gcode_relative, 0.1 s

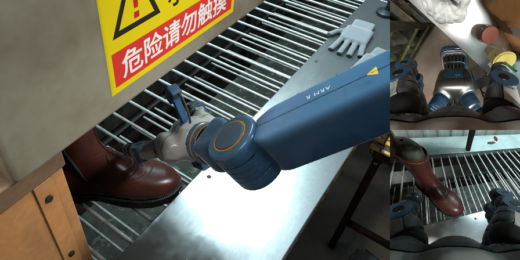R 256 -604 204, 40 -74 -53, -87 -49 3, 108, tips 0 -66 115, 15 65 117, -15 64 118. L 516 -31 328, 0 0 -100, 0 -100 0, 115, tips 0 72 116, 15 -71 117, -15 -71 117. Camera 283 -133 682, -11 -70 -71, -99 14 2

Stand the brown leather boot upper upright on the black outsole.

M2
